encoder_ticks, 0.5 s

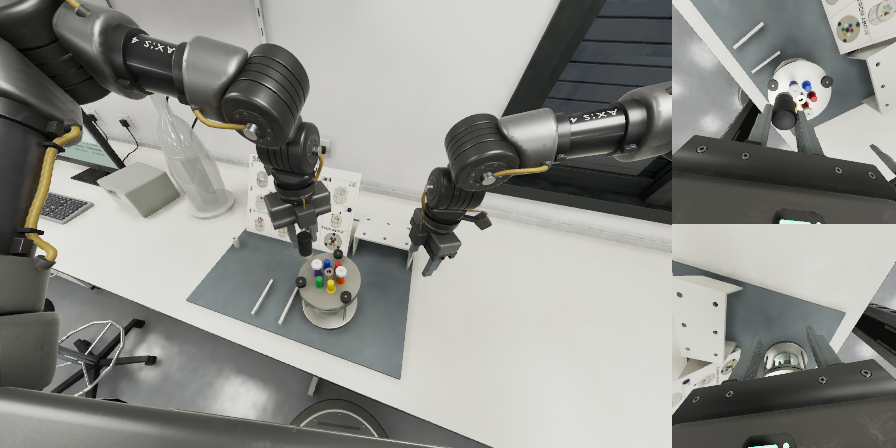R joints 114 22 -115 117 -66 13 76, 462 -161 241, 0 0 -100, -96 -29 0, 60. L joints 121 17 -104 119 -71 24 44, 432 108 318, 0 0 -100, 53 -85 0, 31. Torso joints 885. Base. Camera 130 8 683, 69 7 -72, 10 -99 0
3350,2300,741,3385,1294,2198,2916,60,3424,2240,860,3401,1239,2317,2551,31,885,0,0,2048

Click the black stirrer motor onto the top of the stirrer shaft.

3351,2300,742,3387,1294,2198,2919,60,3342,2146,834,3336,1265,2240,2622,0,885,0,0,2048
